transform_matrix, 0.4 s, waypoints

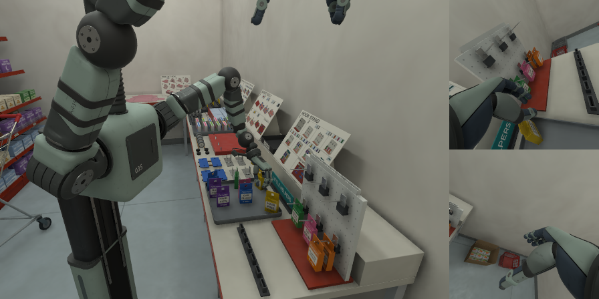R 527 -211 1554, 0 0 -100, 100 0 0, 81, tips 13 -10 103, 18 89 104, 3 89 105, -11 90 102. L 422 351 982, 2 -29 -96, -92 37 -13, 18, tips 12 -24 105, 20 -54 105, 5 -55 106, -8 -34 55. Base. Camera 545 -596 1523, -26 89 -38, 96 28 0
right matrix: 0.000 1.000 -0.003 0.527 1.000 0.000 -0.001 -0.211 -0.001 -0.003 -1.000 1.554; gripper: 0.081; thumb: 0.013 -0.010 0.103; index: 0.018 0.089 0.104; middle: 0.003 0.089 0.105; ring: -0.011 0.090 0.102
left matrix: -0.387 -0.922 0.021 0.422 -0.885 0.365 -0.288 0.351 0.257 -0.130 -0.957 0.982; gripper: 0.018; thumb: 0.012 -0.024 0.105; index: 0.020 -0.054 0.105; middle: 0.005 -0.055 0.106; ring: -0.008 -0.034 0.055
base: 0.000 0.000 0.000

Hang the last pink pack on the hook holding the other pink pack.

right matrix: 0.000 1.000 -0.002 0.526 1.000 0.000 0.001 -0.210 0.001 -0.002 -1.000 1.554
left matrix: -0.754 -0.652 -0.084 0.347 -0.616 0.746 -0.254 0.491 0.228 -0.140 -0.963 0.963
